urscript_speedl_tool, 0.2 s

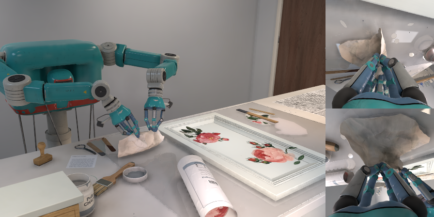R -105 488 1203, 56 83 3, 62 -45 64, 0, tips 0 -4 124, 6 0 127, 0 9 126, -9 0 128. L -34 491 1278, -4 91 -41, 100 4 -2, 1, tips 0 6 126, 8 0 128, 0 -9 126, -7 0 126. Camera 566, 0 30 95, 100 -1 0

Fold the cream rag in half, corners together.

speedl(in_tool([0.038, -0.008, -0.008, -0.02, 0.01, -0.06]), a=5) # right
rq_move(255) # right
set_thumb([0.000, 0.000, 0.000]) # right
set_index([0.000, 0.000, 0.000]) # right
set_middle([0.000, 0.000, 0.000]) # right
set_ring([0.000, 0.000, 0.000]) # right
speedl(in_tool([0.025, -0.033, 0.006, -0.19, -0.16, 0.00]), a=5) # left
rq_move(255) # left
set_thumb([0.000, 0.000, 0.000]) # left
set_index([0.000, 0.000, 0.000]) # left
set_middle([0.000, 0.000, 0.000]) # left
set_ring([0.000, 0.000, 0.000]) # left
